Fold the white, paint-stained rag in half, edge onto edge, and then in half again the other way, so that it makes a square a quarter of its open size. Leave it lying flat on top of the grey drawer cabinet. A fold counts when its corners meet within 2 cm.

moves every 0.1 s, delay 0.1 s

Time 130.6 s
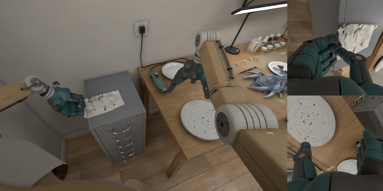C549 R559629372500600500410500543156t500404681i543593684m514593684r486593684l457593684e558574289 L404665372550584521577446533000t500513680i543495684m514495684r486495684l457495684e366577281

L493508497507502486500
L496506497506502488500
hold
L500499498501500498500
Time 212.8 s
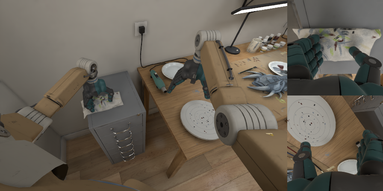C549 R558629372500600500410500543156t500404681i543593684m514593684r486593684l457593684e557575289 L432666384500600499594500533090t500559680i543444683m514444683r486444683l457444683e402602306

L500488498
L501481498
L501485498t500501500l500501500
Li500501500
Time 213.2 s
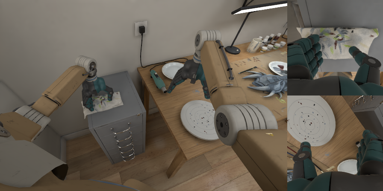C549 R558629372500600500410500543156t500404681i543593684m514593684r486593684l457593684e557575289 L432662383500600499594500533090t500559681i543443684m514443684r486443684l457443684e401600306

hold
hold
L505492501500507500500t500497500i500504500m500504500r500504500l500504500
L510486504501514500500t500491500i500509500m500509500r500509500l500509500
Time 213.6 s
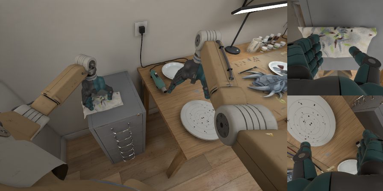C549 R558629372500600500410500543156t500404681i543593684m514593684r486593684l457593684e557575289 L432661383500600499595500532090t500559681i543444683m514444683r486444683l457444683e401600307

L514487507501520501500t500489500i500512500m500512500r500512500l500512500
L515492508500523501500t500489500i500512500m500512500r500512500l500512500
L517496508500525500500t500488500i500512500m500512500r500512500l500512500
R500498497 L517498508501525500500t500488500i500505500m500505500r500505500l500505500
